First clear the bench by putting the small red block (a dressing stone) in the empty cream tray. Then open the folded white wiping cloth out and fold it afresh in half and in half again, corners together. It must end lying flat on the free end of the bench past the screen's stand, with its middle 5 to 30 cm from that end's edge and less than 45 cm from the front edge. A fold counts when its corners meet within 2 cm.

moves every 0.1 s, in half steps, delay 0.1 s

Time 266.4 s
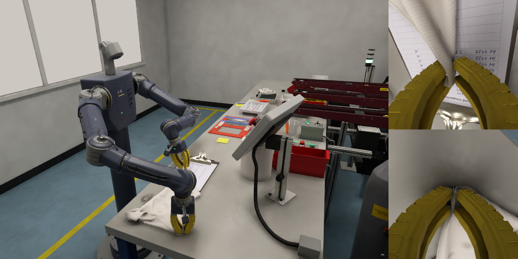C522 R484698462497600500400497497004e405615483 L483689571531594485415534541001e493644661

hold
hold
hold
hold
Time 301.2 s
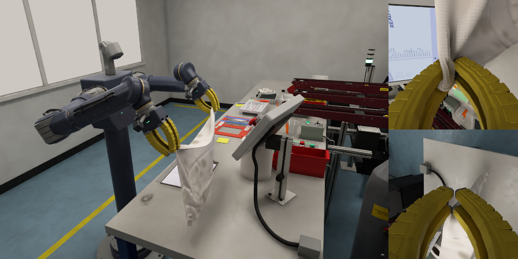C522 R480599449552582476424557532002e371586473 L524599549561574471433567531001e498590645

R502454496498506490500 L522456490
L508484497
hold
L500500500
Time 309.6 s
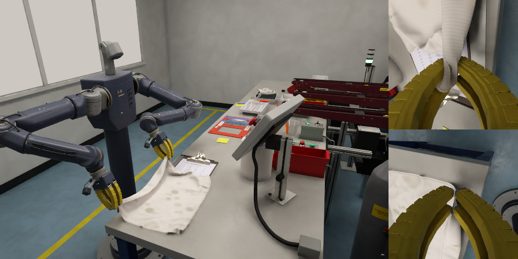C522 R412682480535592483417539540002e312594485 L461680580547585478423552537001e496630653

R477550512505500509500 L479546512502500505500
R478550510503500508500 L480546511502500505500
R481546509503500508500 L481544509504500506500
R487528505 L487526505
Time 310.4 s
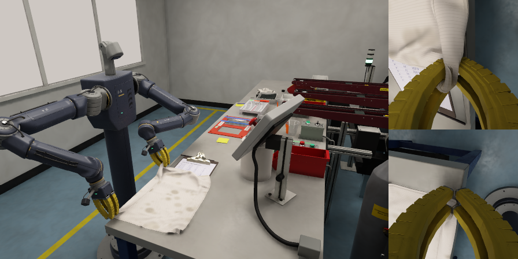C522 R406695482528595486414531541002e315595483 L455692583542588480421547539001e492641655

hold
hold
hold
hold
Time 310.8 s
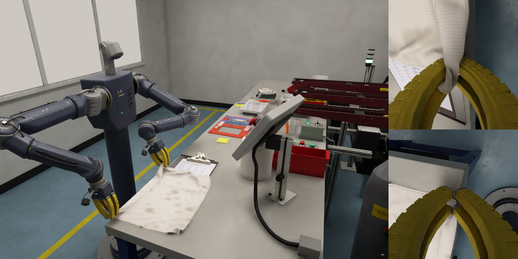C522 R406695482528595486414531541002e315595483 L455692583542588480421547539001e492641655

hold
hold
hold
hold
hold
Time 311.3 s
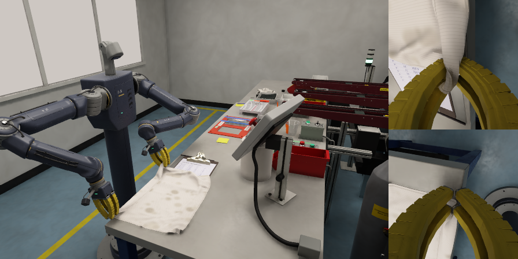C522 R406695482528595486414531541002e315595483 L455692583542588480421547539001e492641655

hold
hold
hold
hold
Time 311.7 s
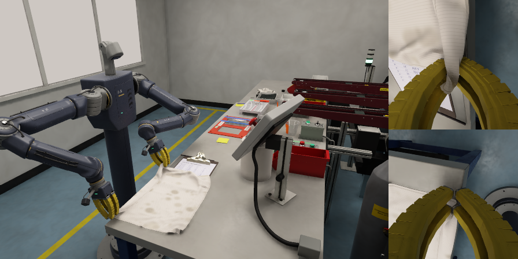C522 R406695482528595486414531541002e315595483 L455692583542588480421547539001e492641655

hold
R494484499506500511500 L498488505507500514500
R487470499510500522500 L494474513514500528500e515482516
R482470501511500525500 L488474517514498533500
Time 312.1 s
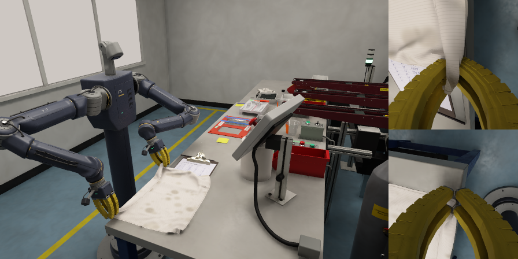C522 R405694482525596488413528541002e316594483 L455691584539590482419543539001e492641655

R476480504512500523500 L481484518514500528500
R471494511511500520500 L473496516512500523500
R467508516508500517500 L468508516511500520500
R467518516506500511500 L468518516507500514500
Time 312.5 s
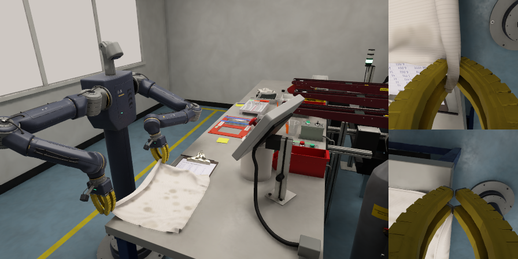C522 R400689483509599496410510543002e317594483 L451688587520598491412522542001e495638658

R470524513503500508500 L471524515503500508500e489528506
R475530511 L475530513e486534507
R480530511 L480530511e487530505
R489520506 L489518506
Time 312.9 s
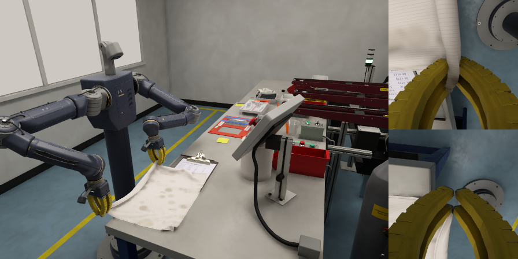C522 R394694486503600498410504543002e317593483 L445693590513599494411514543001e493643659

L495506502
hold
hold
hold
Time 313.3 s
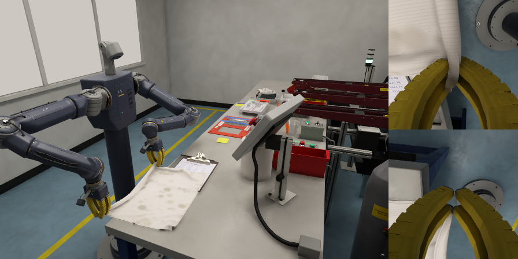C522 R392697487503600498410504543002e317593483 L443695591513599494411514543001e492645659

hold
hold
hold
hold
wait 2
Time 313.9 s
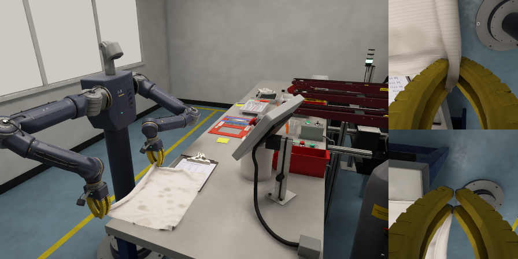C522 R392697487503600498410504543002e317593483 L443695591513599494411514543001e492645659

hold
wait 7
R500500500500500500532
hold
hold
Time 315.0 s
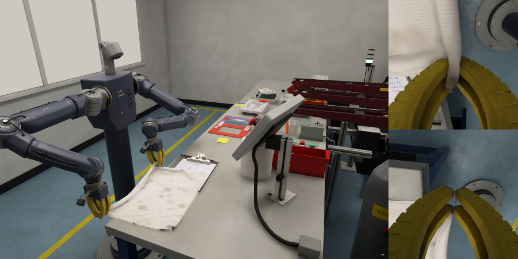C522 R392697487503600498410504543002e317593483 L443695591513599494411514543001e492645659

hold
hold
hold
hold
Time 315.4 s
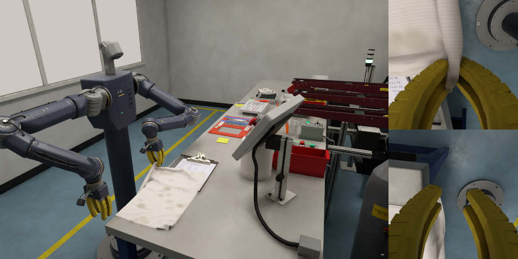C522 R392697487503600498410504543036e317593483 L443695591513599494411514543001e492645659

hold
hold
R498470490
R498442481500500500497
